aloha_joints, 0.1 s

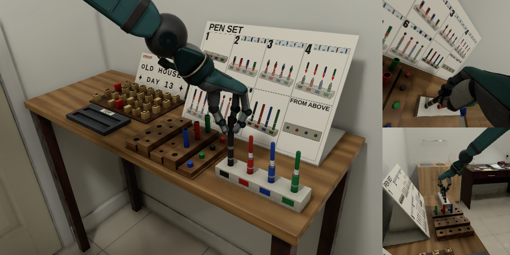R joints 18 36 97 9 -11, 663 -190 919, -1 -12 -99, 99 -16 1, 2, tips 15 38 124, 25 52 126, 6 57 126. Torso joints 605. Camera 323 -692 1257, 39 78 -48, 88 -48 -7
[0.318, 0.632, 1.687, 0.155, -0.192, 0.02, 0.015, 0.038, 0.124, 0.025, 0.052, 0.126, 0.006, 0.057, 0.126, 0.605]

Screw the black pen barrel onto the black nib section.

[0.298, 0.673, 1.592, 0.281, -0.307, 0.00, 0.015, 0.045, 0.121, 0.024, 0.049, 0.125, 0.006, 0.050, 0.123, 0.605]
